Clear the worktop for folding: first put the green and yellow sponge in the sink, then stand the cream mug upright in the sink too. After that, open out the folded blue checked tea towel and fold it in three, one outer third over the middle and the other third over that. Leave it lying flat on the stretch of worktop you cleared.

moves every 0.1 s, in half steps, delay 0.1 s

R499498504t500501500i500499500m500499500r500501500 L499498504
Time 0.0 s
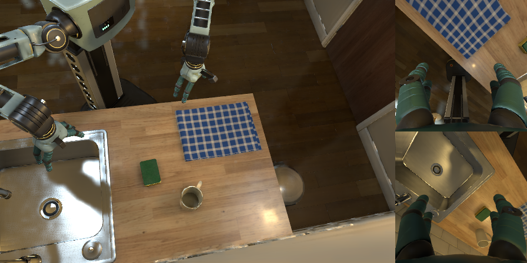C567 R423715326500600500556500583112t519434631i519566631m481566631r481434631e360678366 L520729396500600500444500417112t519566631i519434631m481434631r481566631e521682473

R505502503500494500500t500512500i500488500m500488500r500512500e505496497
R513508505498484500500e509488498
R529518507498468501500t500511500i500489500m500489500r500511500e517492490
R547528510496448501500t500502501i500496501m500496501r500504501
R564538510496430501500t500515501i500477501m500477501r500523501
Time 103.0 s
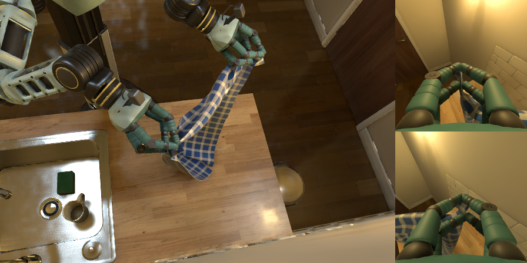C567 R505637304579539453449500414000t519497631i519506633m481513627r481500623e402662347 L555644369588538470468500405000t519503630i519495633m481493627r481508627e506627463

R591424465481502470500 L534406504486500464500
R586430470482502473500 L530418503487500462500
R579442474485502476500 L526432502485500459500
R571450479486500480500 L521444499486500457500
R568456482486500480500 L519452499484500455500
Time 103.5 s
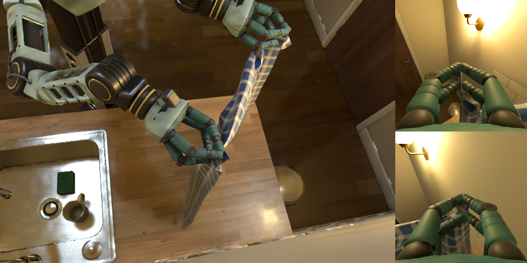C567 R524622295584518449448500414000t519497631i519506633m481513627r481500623e421657349 L562624368594512468468500405000t519503630i519495633m481492627r481508627e504624463

R566458481486502482500 L519456499484500455500
R564460483488502483500 L519456499484500455500
R559464486490502483500 L517460498485500459500
R548470491491502485500 L512468501488500466500
R532478496 L508476502492500475500
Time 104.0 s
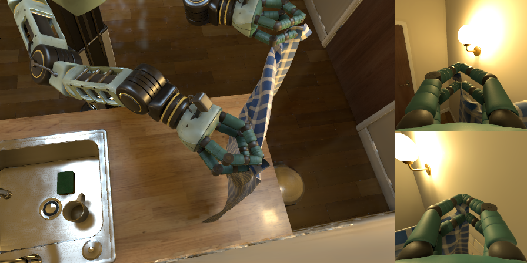C567 R538613290586503449449500414000t519497631i519506633m481513627r481500623e436650355 L567614367592479469468500405000t519503630i519495633m481492627r481508627e503627461

R516486500
hold
R499496506499500498500 L496498507499500498500
hold
hold
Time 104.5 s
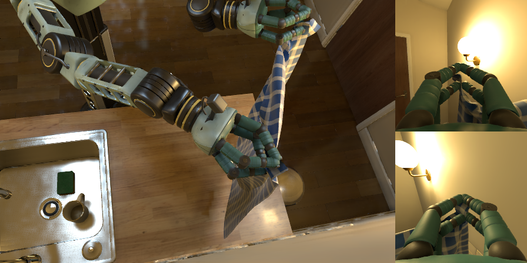C567 R543610288585499448448500415000t519497631i519506633m481513627r481500623e441645359 L568611366590468470468500405000t519503630i519495633m481492627r481508627e502629459

hold
L500498508
R496498509
R495498513
hold
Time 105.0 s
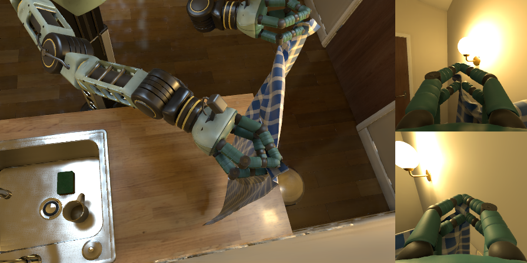C567 R543610288586498448448500414000t519497631i519506633m481513627r481500623e441646359 L568611366589467470468500405000t519503630i519495633m481492627r481508627e502629459

hold
hold
hold
hold
hold
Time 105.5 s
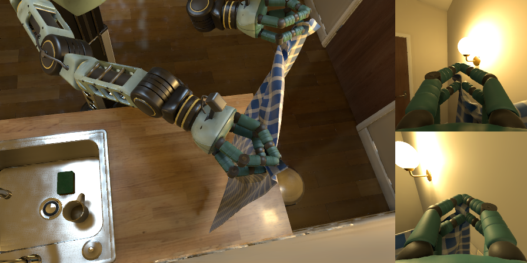C567 R543610289586498448448500414000t519497631i519506633m481513627r481500623e440646359 L568611366589467470468500405000t519503630i519495633m481492627r481508627e502629459

hold
hold
hold
hold
hold
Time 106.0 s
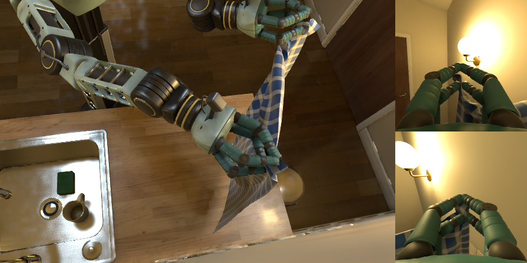C567 R543610289586498448448500414000t519497631i519506633m481513627r481500623e440646359 L568611366590467470468500405000t519503630i519495633m481492627r481508627e502629459

hold
hold
hold
hold
hold
